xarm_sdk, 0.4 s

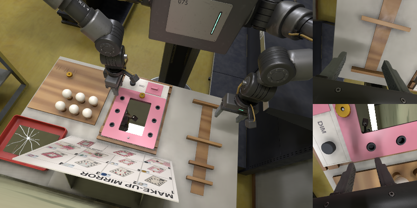R 361 -258 70, -1 0 -100, 100 -5 0, 41. L 420 200 131, 0 0 -100, -5 -100 0, 74. Base. Camera 779 -81 767, -48 0 -88, -18 98 10
right.set_servo_cartesian([360.9, -258.4, 69.8, -179.7, 0.1, 87.0])
right.set_gripper_position(314)
left.set_servo_cartesian([420.4, 200.2, 131.3, -179.7, 0.0, -3.0])
left.set_gripper_position(574)
base.move(0.0, 0.0, 0.0)

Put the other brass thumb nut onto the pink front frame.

right.set_servo_cartesian([368.3, -299.8, 68.0, -180.1, 0.1, 103.5])
left.set_servo_cartesian([420.2, 200.9, 131.5, -179.8, 0.0, -3.0])
base.move(0.1, 0.0, 0.0)
